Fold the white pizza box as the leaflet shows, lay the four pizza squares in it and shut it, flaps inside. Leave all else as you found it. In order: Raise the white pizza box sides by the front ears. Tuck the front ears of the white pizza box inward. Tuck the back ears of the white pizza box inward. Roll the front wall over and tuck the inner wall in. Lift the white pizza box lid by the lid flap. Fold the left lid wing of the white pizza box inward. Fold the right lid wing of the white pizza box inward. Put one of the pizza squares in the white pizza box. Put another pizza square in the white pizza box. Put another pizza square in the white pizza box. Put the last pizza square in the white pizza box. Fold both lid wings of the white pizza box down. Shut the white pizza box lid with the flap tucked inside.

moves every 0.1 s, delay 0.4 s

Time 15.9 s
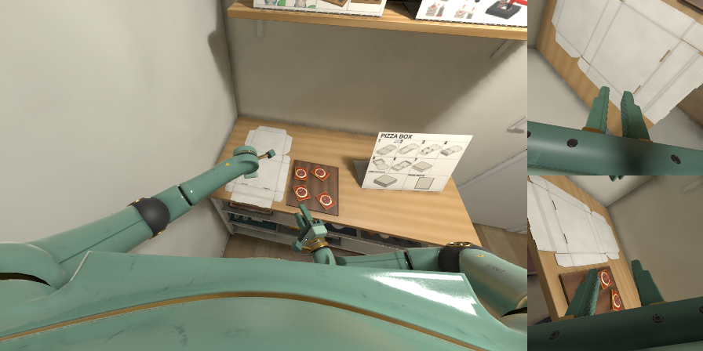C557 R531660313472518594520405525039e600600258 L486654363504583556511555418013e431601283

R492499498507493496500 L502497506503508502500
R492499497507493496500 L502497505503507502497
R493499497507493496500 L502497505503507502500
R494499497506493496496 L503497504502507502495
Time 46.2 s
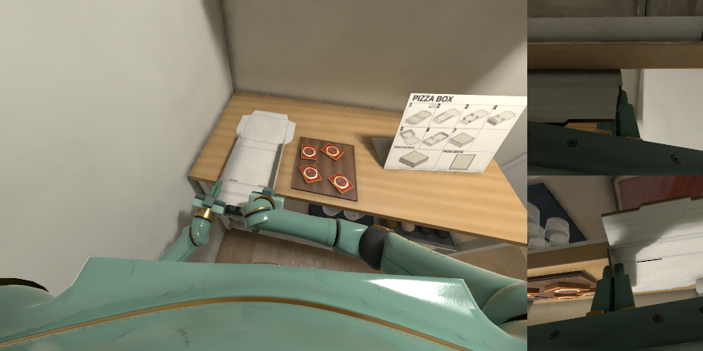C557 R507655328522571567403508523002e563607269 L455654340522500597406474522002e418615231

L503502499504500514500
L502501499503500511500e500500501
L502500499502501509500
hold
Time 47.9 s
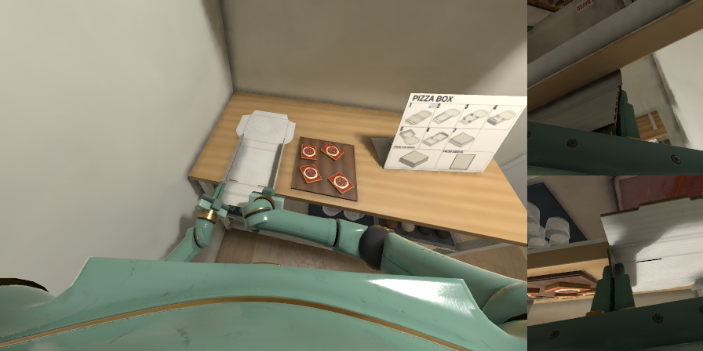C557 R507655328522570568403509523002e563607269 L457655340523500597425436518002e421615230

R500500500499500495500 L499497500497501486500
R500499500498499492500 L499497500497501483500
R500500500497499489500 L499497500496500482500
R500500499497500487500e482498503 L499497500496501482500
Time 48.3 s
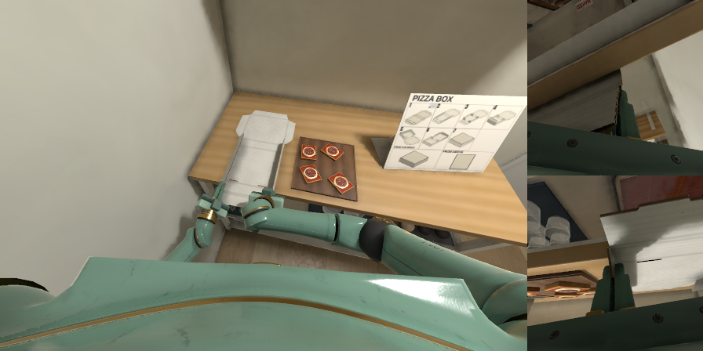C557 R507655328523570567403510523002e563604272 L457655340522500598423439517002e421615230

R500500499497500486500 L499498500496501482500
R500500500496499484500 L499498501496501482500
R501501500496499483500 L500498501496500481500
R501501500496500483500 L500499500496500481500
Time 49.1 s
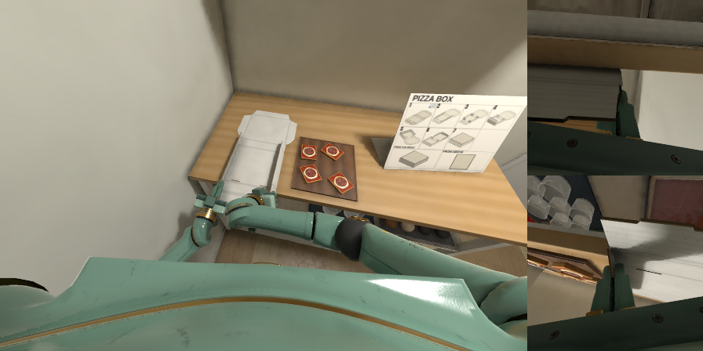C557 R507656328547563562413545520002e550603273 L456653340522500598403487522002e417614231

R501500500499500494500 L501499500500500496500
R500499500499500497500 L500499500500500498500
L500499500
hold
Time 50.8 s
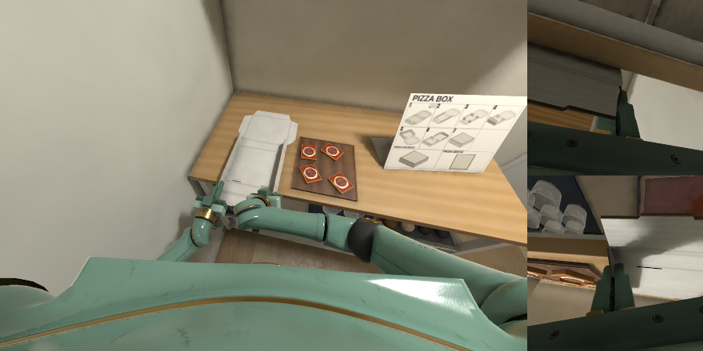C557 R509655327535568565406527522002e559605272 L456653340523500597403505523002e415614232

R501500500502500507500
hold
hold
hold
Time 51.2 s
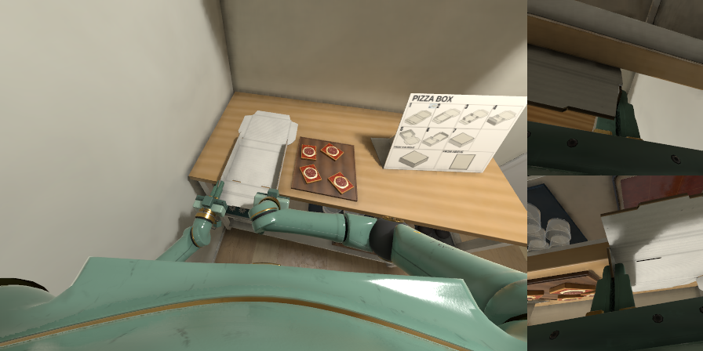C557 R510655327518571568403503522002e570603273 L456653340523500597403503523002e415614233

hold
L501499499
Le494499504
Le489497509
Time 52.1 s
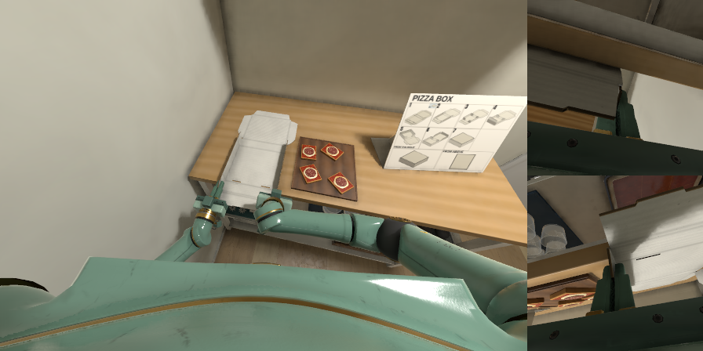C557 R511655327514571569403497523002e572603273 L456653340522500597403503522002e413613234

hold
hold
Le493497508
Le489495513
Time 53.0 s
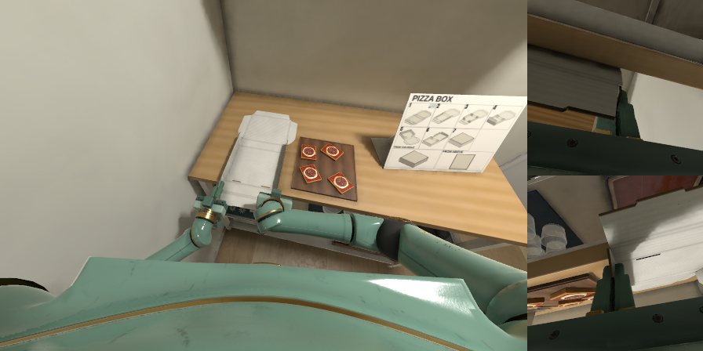C557 R511655327514571569403497523002e572603273 L456653340522500597403503522002e408611239

R500502499500500498540 L501503500500500502540
R500502500500500499540 L501502500500500501540
R500501500500500500537 L500501500500500501525
hold
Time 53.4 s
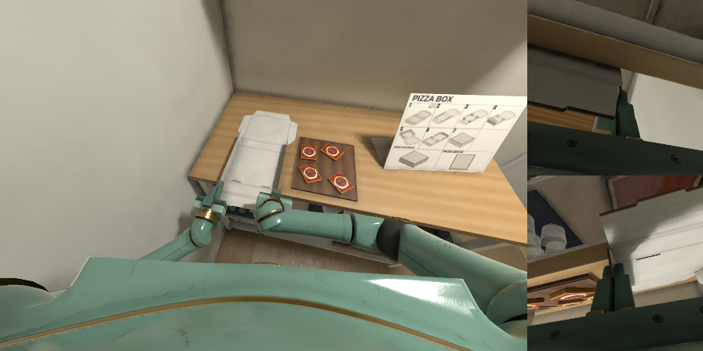C557 R511655327514571569403497523002e572603273 L456653340523500597403503523002e407611240

hold
hold
hold
hold
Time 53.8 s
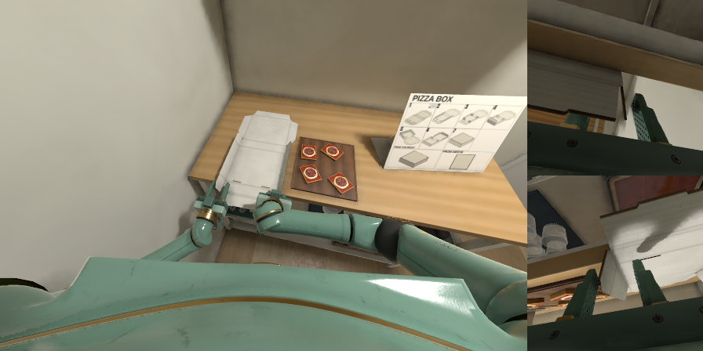C557 R511656327515571569403498523045e572603272 L456654340522500597403501522045e408611241

R502499500500500500505 L499499500496498500505
R503498500500500500510 L498499500491496501510
R504497499 L499499499488494502500
R504497499500500500505 L499499500488494502505
R503497499 L498498500488494502500e508503486
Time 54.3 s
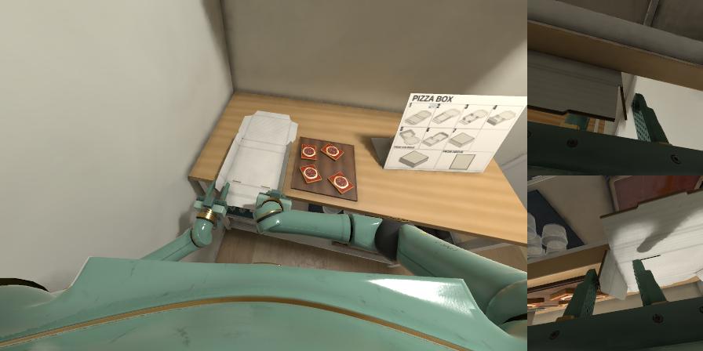C557 R511656327515571569403498523045e572603272 L456654340522500597403501522045e408611241

R502496500 L498497501488495502500
R501495500498500500500 L498496501487495502500
R501494500495500501497 L499495501485495502500
R501494501494500501507 L499495501484495501500
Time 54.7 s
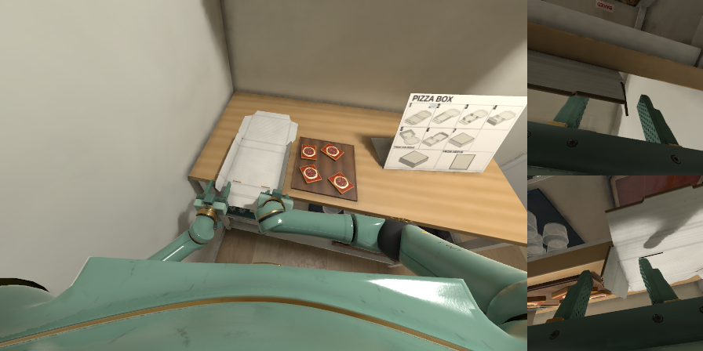C557 R512655327515571569403498523060e573603272 L456654340515515598401502515060e410612234

R501493502494500501508 L500496501483496501500
R501493502494500501500 L500496502483495501500
R501493502494500502500 L500496502483496501495
R502493502494500502500 L500495502484497500500
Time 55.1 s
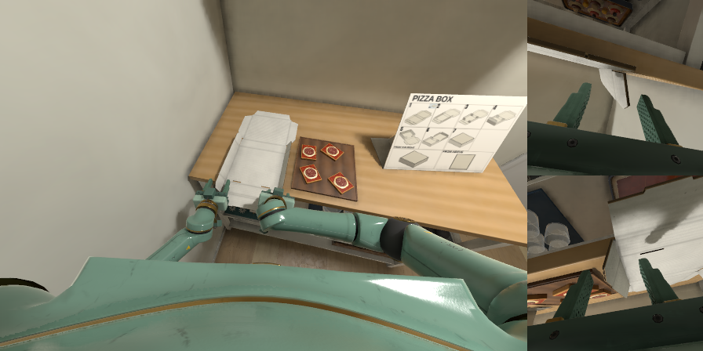C557 R513653327514573567403498523058e574603273 L455652341507533594400502507060e411612233

R502492502495500501496 L500494503485498500495
R501492501494500501500 L500494504486499500500
R501493501494500501500 L499495505486500500495
R502494502494500502500 L499494505486499500500
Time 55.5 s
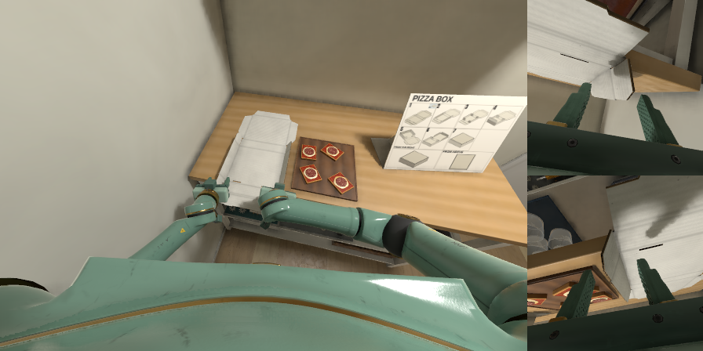C557 R513650328513579560403498523056e575601274 L455651341501555584400501500055e409612239

R503494503494500502495 L499494505485499500495
R505496506493499503500 L499494506485499500500e514501520
R506498507491499504495 L499495507486500500495
R508499509491499505500 L498497509486503499500
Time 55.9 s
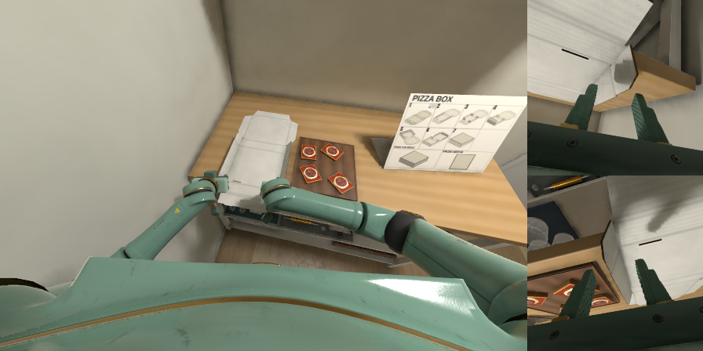C557 R514647328511584553403499523052e576600275 L454648343500570571400501498045e411612246

R509499510490499506495 L497498511486506497495
R509500511490498506500 L496500512486508496500
R510501511490498506495 L495501513487508497495
R510501511491499506500 L495501514487508497500
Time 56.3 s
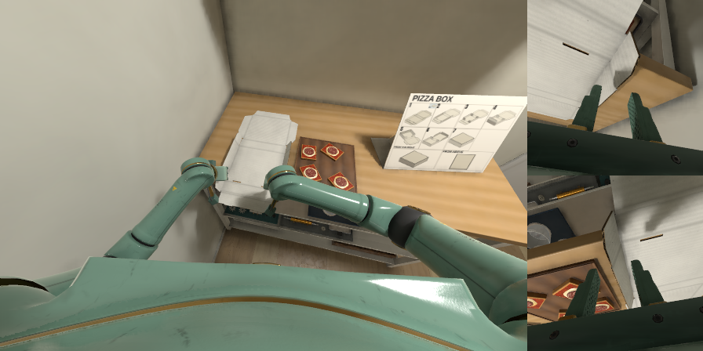C557 R515646331507589545403497522042e578598278 L454646345499583555400501497035e416611255

R510501511491499506495 L496500514486508496495
R509501510491498505500 L496501512486508496500
R507502509491498505495 L496501511488507497495
R503501505494499504500 L497500506492505498500
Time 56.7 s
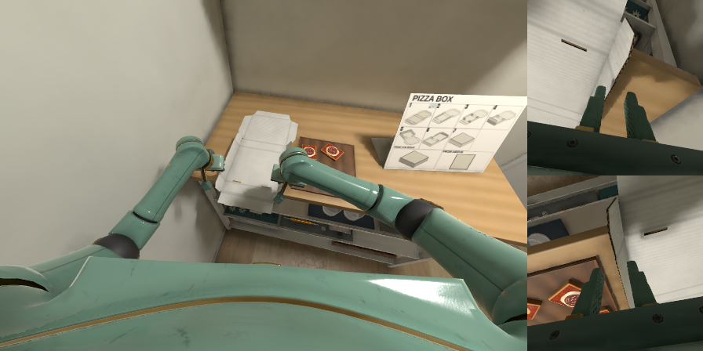C557 R519646335499595532403492521032e582594280 L452646350508592537400505507025e416608266

R501500502498500502495 L499499502497502499495
hold
R500499499500500500495 L500499499500500500497
hold
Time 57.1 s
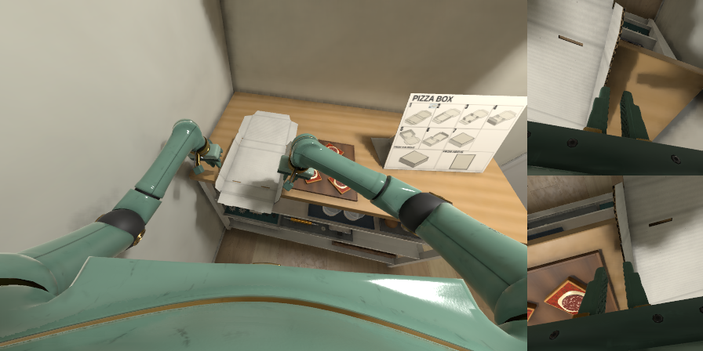C557 R523647339491598519403487520022e583591282 L451647356516597518402513517015e418602278

R500500500500500500497 L500500500500500500497
hold
R500499499500500500497
R500499499
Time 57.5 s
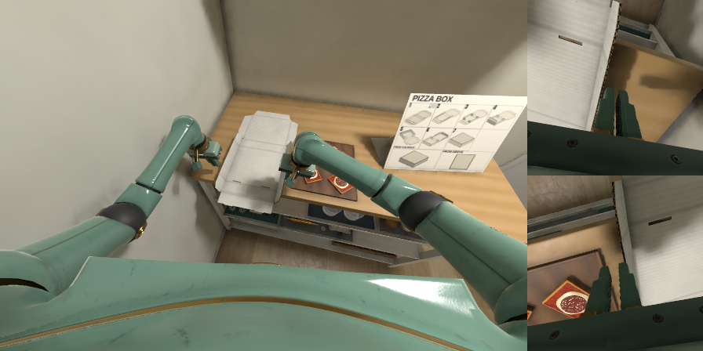C557 R523647340489598517403486520012e583591283 L450647356517597514403514518004e419600280

R501500500 L500500500
R501502501499500500500 L500502502498500501500
R502503502497500500500 L500503503497501501500
R502503503497500501500 L500503503496502501500
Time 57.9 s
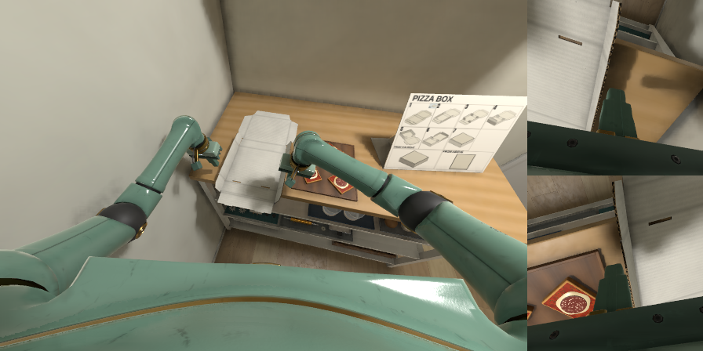C557 R523647340489598516403486520000e583591283 L450647356517597514403514518000e419600280

R502503503497500501500 L500503503496502501500
R501504501497500501500 L500503502496502501500
R501504501497500500500 L500504501496502501500
R501505502496500500500 L500505501496502501500
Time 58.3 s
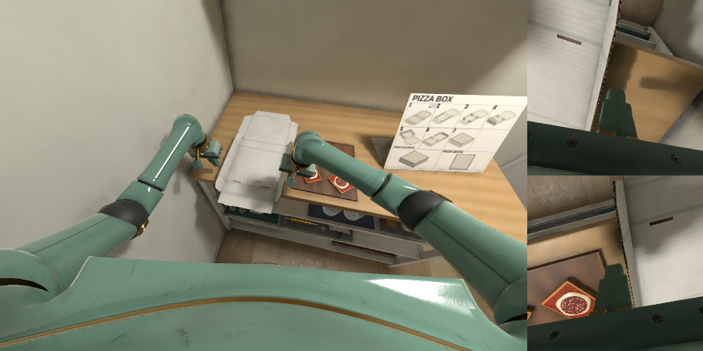C557 R523648340489598515403486521000e583591283 L450648357516598512403514518000e420600282

R501505502496500501500 L500505502496502501500
R501505502497500501500 L500504503496502501500
R501504501497500501500 L501504502496502501500
R501504501497500501500 L501503501496501501500
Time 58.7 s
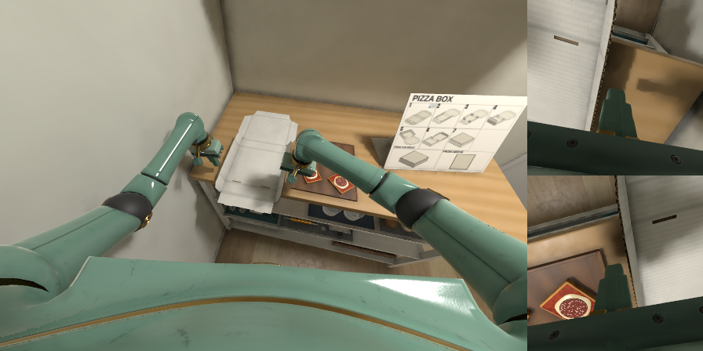C557 R524650341488599510403486521000e581590284 L450650358515599506403514520000e422597285

R499502501 L502502500
R496500501 L504500499
R494499501 L506500499
R494500501 L506500498
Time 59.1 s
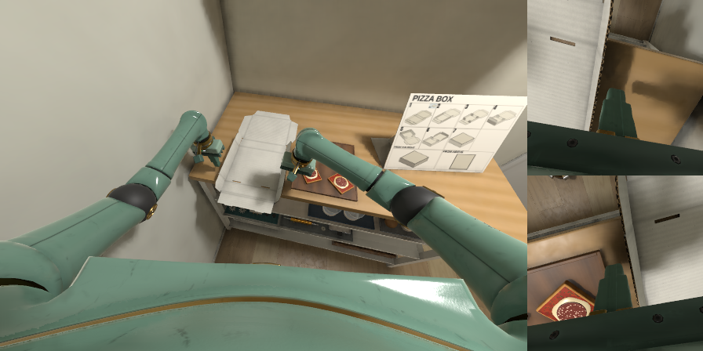C557 R524652342487599505403486522000e579590285 L450652359514599499404514522000e425594289

R494500501 L506500498
R495499501 L506499498
R495499501 L506499498
R494500500 L507500498
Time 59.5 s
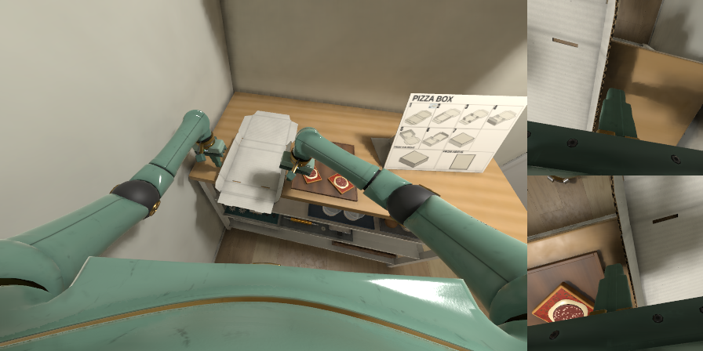C557 R523652343486599503404486522000e577590286 L452652359514599497404514522000e427593291

R493500500 L506500498
R493500501 L506500499
R494500502 L506500499
R494500502 L506500499
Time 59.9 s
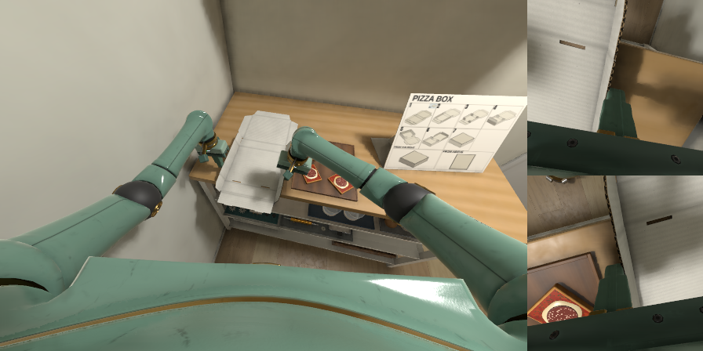C557 R521652343486599503404486522000e575589287 L454652359513599497403514522000e428594290

R494500502 L507500498
R494500502 L507500498
R494500501 L507501498
R494501501 L507501498
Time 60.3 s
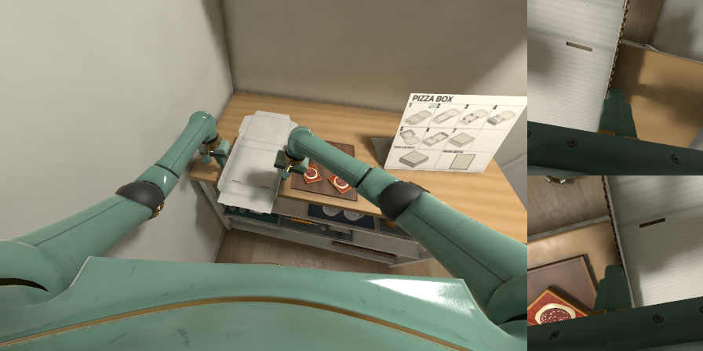C557 R518652344486599503404486522000e573589288 L457652358513599497403514522000e429594290

R493501501 L508502498
R493502501 L507502498
R493502501 L507502498
R494503501 L506503498
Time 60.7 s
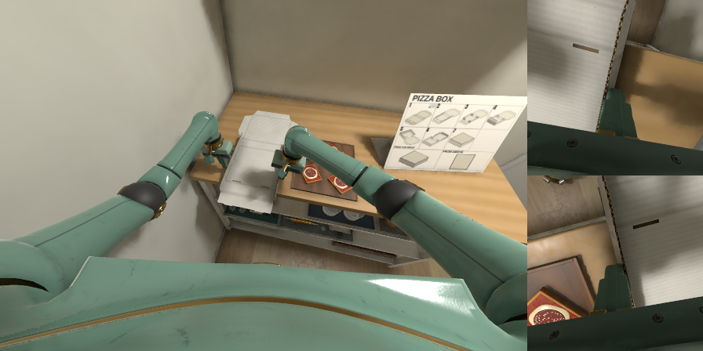C557 R516652345487599503403486522000e571589288 L459652358513599497403514522000e430594290

R494503501 L506503498
R495503501 L506503498
R495504501 L506504498
R495504501 L506505498
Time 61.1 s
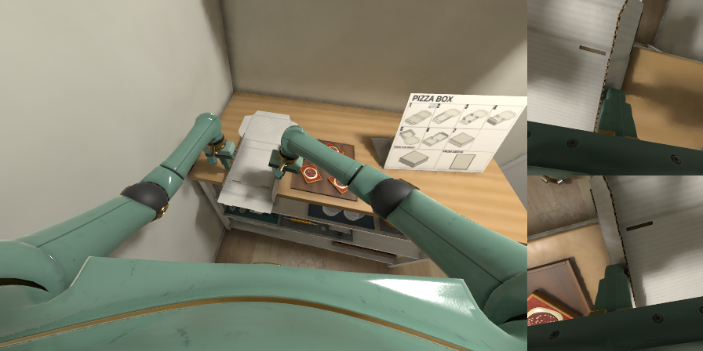C557 R514653345487599503403486522000e568589289 L462653357513599497403513522000e431595290

R495505501 L506505498
R495506502 L506505498
R496506501 L506506498
R496506501 L506507498499501499500
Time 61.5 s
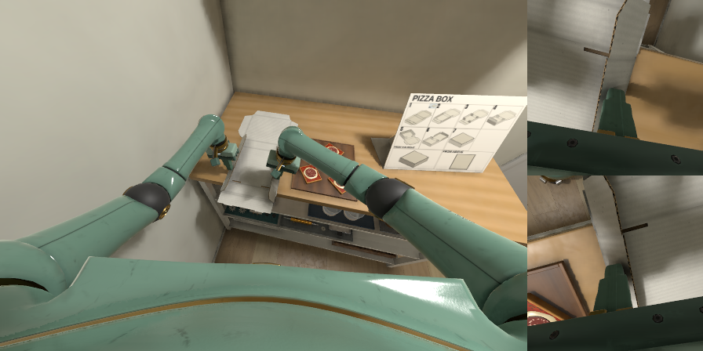C557 R512654346487599503403486522000e566589289 L464654357513599497403513522000e433595290

R500500501500500500500 L501499500499500500500
hold
L501500500500500499500
R499501499
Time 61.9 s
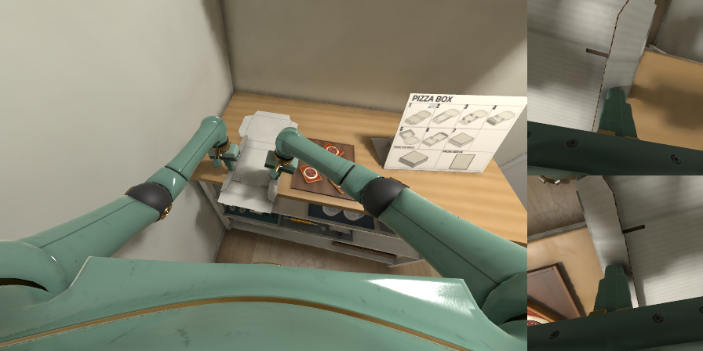C557 R510655346487599503403486522000e564589290 L465655357513599498403513522000e433595290

hold
hold
L502501498499501499500
R498501499
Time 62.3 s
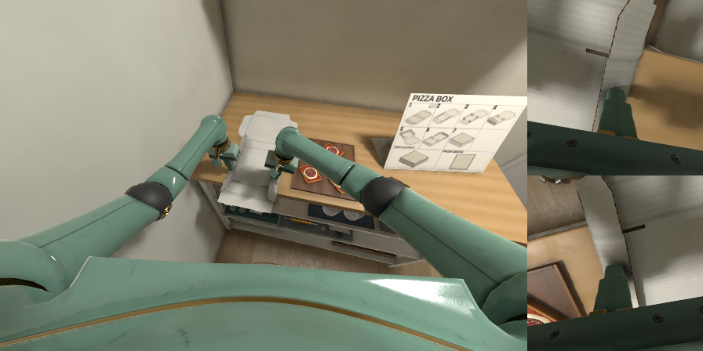C557 R511655346487599503403487522000e564589290 L464655357512599497403513522000e433595290

hold
hold
hold
hold
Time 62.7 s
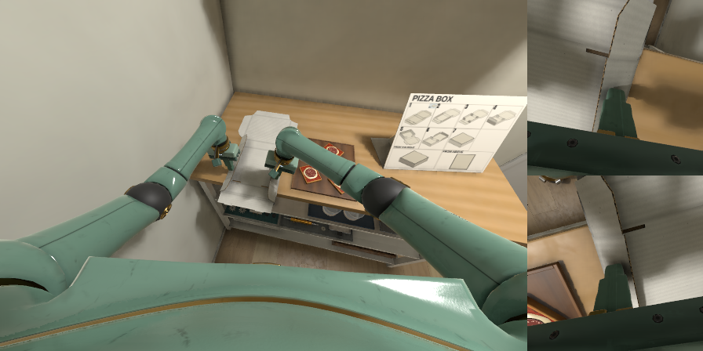C557 R511655346487599503403487522000e564589290 L464655357513599497403513522000e433595290

hold
hold
hold
hold
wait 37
